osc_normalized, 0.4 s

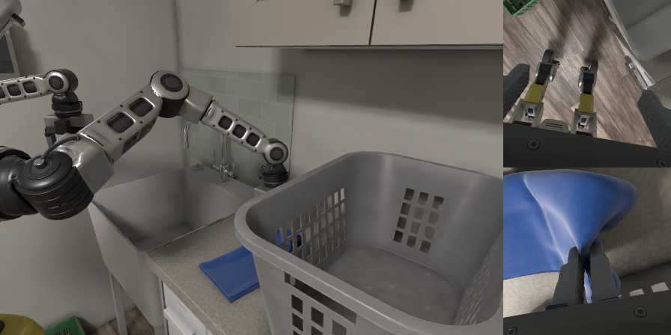R 303 -614 997, -11 -9 -99, 61 -79 0, 8. L 401 -41 1152, 0 0 -100, 0 -100 0, 110. Camera -403 -555 1436, 93 2 -36, 2 -100 1

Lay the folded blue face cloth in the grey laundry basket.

[-0.012, 0.025, 0.071, 0.033, -0.013, 0.000, 0.90, 0.000, 0.000, 0.000, 0.000, 0.000, 0.000, -1.00]
